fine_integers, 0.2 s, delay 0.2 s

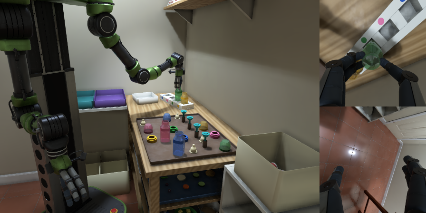R 471 -319 856, 66 -17 -73, 71 -18 68, 126, tips 0 -75 146, 12 74 147, -12 74 147. L 230 834 947, -1 -1 -100, -17 99 -1, 29, tips 0 22 145, 12 -24 146, -12 -24 146. Base. Camera 994 -642 1350, -51 80 -32, 84 54 0
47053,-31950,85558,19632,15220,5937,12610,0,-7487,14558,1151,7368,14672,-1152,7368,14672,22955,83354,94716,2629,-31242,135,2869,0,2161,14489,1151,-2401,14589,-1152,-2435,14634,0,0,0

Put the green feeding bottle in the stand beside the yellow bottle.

47069,-31941,85555,19629,15219,5937,12610,0,-7483,14560,1152,7360,14675,-1151,7360,14675,22909,83381,93398,2626,-31243,125,1424,0,766,13992,1151,-1242,14218,-1151,-1260,14325,4,-10,-5
